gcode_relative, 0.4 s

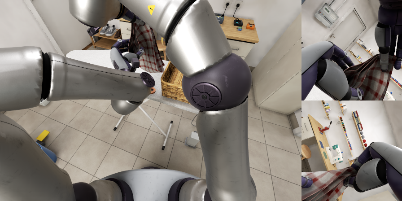R 562 31 1257, 48 -55 -68, 86 17 47, 0, tips 19 42 138, 23 59 139, 6 57 140, -12 53 134. L 512 64 1179, 88 -47 -7, -47 -86 -21, 42, tips 17 -18 137, 25 -76 138, 6 -77 138, -14 -81 134. Camera 45 0 1436, 61 0 -79, -1 -100 0

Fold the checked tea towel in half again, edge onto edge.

T1 G91 G1 X0.0 Y0.0 Z0.0 A0.0 B0.0 C0.0 S0.0
T2 G91 G1 X0.0 Y0.0 Z0.0 A0.0 B0.0 C0.0 S26.1
T2 M100 (thumb) 0.1 -7.1 0.0
T2 M100 (index) -1.6 6.4 0.0
T2 M100 (middle) 0.0 6.5 0.0
T2 M100 (ring) 1.6 7.9 0.0
